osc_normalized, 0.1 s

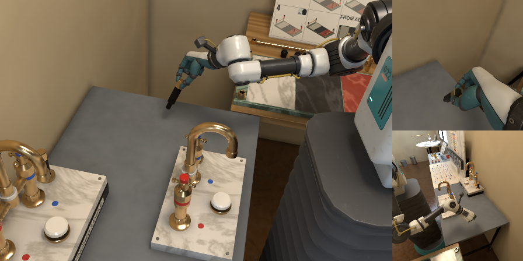R 421 -460 156, 47 19 -86, 36 -93 -1, 9, tips 15 30 124, 15 65 125, 6 44 66, -10 42 59, -21 40 53. Base. Camera 454 585 938, -7 -73 -69, -100 1 8

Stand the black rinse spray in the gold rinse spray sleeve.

[-0.011, 0.040, 0.011, 0.007, -0.013, 0.076, 1.00, 0.000, 0.000, 0.000, 0.000, 0.000, 0.000, 0.000, 0.000, 0.000, 0.000, 0.000, 0.000, 0.000, 0.000, 0.000, 0.000, 0.000, 0.000]
